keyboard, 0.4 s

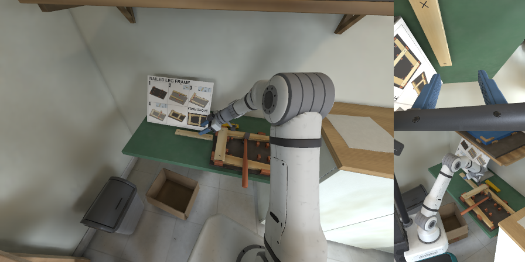R 28 570 548, -68 72 13, -19 0 -98, 55. Base. Head 29 47. Camera 1508, 0 73 68, 100 0 0

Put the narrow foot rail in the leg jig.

> a37 f10 w47 e1 j1
